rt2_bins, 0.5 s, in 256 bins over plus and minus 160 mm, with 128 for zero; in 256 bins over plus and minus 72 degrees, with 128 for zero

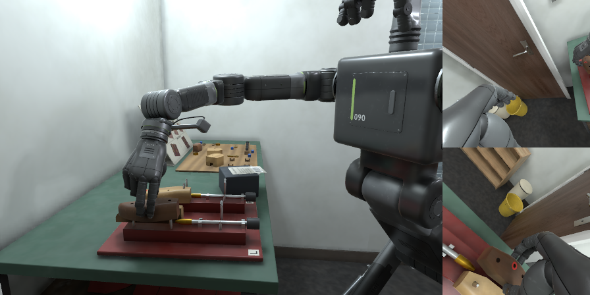R 627 -73 103, 8 -18 -98, 41 90 -13, 38, tips 15 20 124, 23 73 125, 6 72 126, -10 43 56, -22 42 51. L 359 225 444, 0 0 -100, -100 -10 0, 96, tips 15 12 123, 21 -106 124, 4 -106 125, -13 -107 122, -28 -104 102. Base. Camera 707 528 361, -37 -90 -22, -93 38 0

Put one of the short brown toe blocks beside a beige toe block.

0 128 128 119 128 128 128 194 127 128 129 128 128 128 128 128 128 128 128 128 128 128 128 128 128 128 128 128 128 0 128 128 128 128 128 128 128 128 128 128 128 128 128 128 128 128 128 128
